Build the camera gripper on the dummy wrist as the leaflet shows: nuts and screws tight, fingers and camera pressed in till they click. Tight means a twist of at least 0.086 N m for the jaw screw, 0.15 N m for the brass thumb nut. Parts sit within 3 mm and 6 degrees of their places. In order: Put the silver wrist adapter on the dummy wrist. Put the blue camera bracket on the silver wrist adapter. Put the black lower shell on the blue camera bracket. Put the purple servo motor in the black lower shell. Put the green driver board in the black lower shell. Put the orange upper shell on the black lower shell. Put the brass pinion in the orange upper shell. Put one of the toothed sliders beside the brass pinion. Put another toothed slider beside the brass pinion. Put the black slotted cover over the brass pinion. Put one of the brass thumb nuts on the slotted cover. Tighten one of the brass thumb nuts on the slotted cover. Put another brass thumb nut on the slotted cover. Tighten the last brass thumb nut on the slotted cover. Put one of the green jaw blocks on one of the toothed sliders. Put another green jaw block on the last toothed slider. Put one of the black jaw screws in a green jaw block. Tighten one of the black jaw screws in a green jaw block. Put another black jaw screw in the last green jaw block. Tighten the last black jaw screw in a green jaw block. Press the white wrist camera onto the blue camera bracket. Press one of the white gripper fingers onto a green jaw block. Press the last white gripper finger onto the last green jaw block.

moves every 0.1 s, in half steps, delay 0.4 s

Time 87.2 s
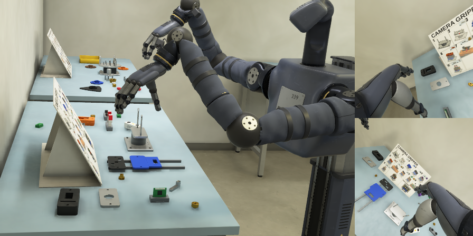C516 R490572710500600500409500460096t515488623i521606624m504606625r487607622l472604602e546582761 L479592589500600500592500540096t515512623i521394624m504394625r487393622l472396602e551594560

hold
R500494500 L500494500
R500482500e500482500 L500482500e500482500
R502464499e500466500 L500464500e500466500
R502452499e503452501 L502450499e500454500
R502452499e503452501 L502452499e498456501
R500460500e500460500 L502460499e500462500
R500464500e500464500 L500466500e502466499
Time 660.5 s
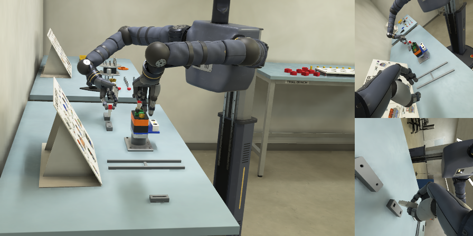C516 R434642780516574435598495518004t517533625i516560626m507544565r490542558l479541553e440573864 L485605635500600500530500405026t514474624i524433625m506433625r490460566l478461560e557554647

R498504496487498499500e517550508
R497504499487500499500e522554510
R500506500488500498500e523558508
R498508501488500498500e524558505
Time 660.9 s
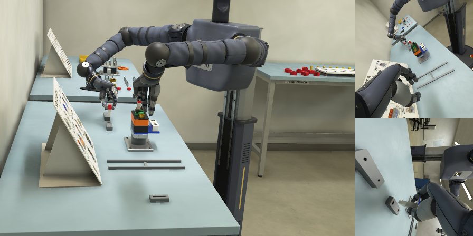C516 R434642779518566427598496520004t517533625i516560626m507544566r490542559l479541553e441574864 L485605635500600500530500405026t514474624i524433625m506433625r490460566l478461560e557553647

R498512501491500499500e520548500
R498516501e514534498
R500514500
hold
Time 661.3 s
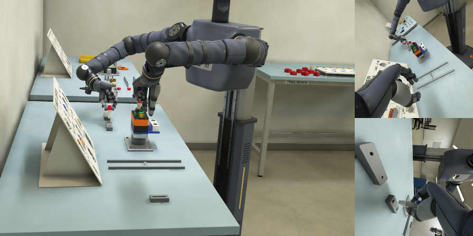C516 R434643779519559421598496521004t517533625i516560626m507544566r490542559l479541553e445585866 L485605635500600500530500405026t514474624i524433625m506433625r490460566l478461560e557553647

R500502500
hold
hold
hold
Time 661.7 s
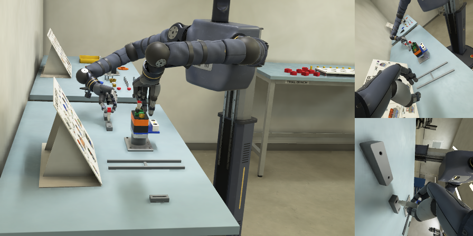C516 R434646779519556420598496521004t517533625i516560626m507544566r490542559l479541553e448593866 L485605635500600500530500405026t514474624i524433625m506433625r490460566l478461560e557553647

hold
R501500497503500503500
R502500495509500505500
R504502494511500506500
R503502497509502505500
R502504499506502504500
R502506499503500501500
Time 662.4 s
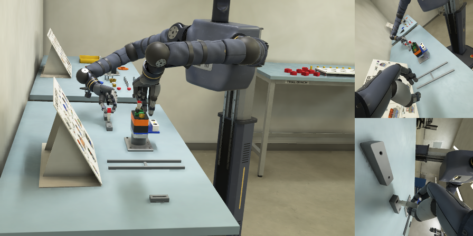C516 R434647779518558421598497521004t517533625i516560626m507544566r490542559l479541553e448592866 L485605635500600500530500405026t514474624i524433625m506433625r490460566l478461560e557553647

R502506499
R500506500
hold
R500504500
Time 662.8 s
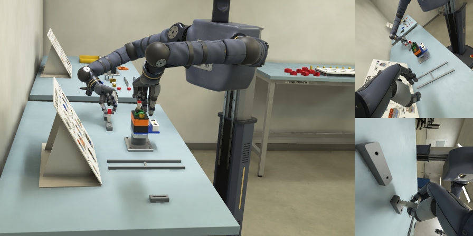C516 R434647778516563424598500520004t517533625i516560626m507544566r490542559l479541553e448592866 L485605635500600500530500405026t514474624i524433625m506433625r490460566l478461560e557553647

hold
hold
R500500500
hold
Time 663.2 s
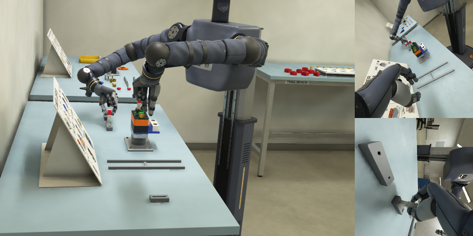C516 R434648778516563424598499520004t517533625i516560626m507544566r490542559l479541553e448592865 L485605635500600500530500405026t514474624i524433625m506433625r490460566l478461560e557553647

hold
R500504500
R500508500
R502508499
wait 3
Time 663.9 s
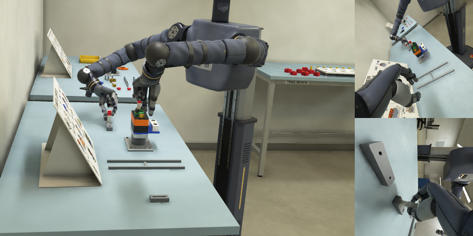C516 R434649778516563424598499520004t517533625i516560626m507544566r490542559l479541553e448593865 L485605635500600500530500405026t514474624i524433625m506433625r490460566l478461560e557553647

Rt500503499i500497499
Rt501500500i500499500
Rt500498500i500502500
Rt500497500i500503500
